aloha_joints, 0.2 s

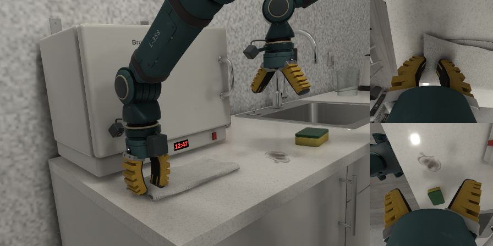R joints -14 45 7 84 -28 61 -53, 600 -24 158, 1 0 -100, 100 -3 1, 87. L joints 11 56 -6 68 -18 53 -3, 665 326 17, 0 -1 -100, 1 -100 1, 24. Torso joints 157. Camera 170 618 244, 77 -61 -19, -63 -77 -7
[0.187, 0.971, -0.103, 1.183, -0.311, 0.927, -0.049, 0.28, -0.249, 0.789, 0.126, 1.461, -0.485, 1.067, -0.927, 1.00, 0.157]

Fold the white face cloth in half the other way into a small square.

[0.183, 0.975, -0.108, 1.186, -0.316, 0.919, -0.043, 0.16, -0.249, 0.791, 0.126, 1.459, -0.485, 1.068, -0.927, 1.00, 0.157]
